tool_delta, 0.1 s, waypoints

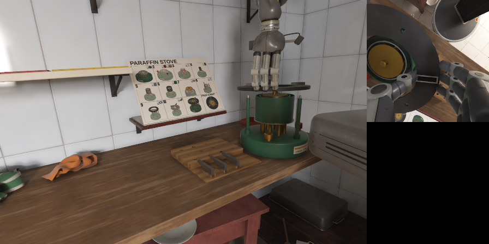R 298 71 741, 2 100 3, -51 4 -86, 47, tips 0 -35 176, 30 32 178, 0 36 178, -30 32 178. Base. Camera 355, -2 25 97, 100 6 0

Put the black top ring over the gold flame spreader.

R508490509501500500485t500520494i500492498m500486497r500492498 B500500500
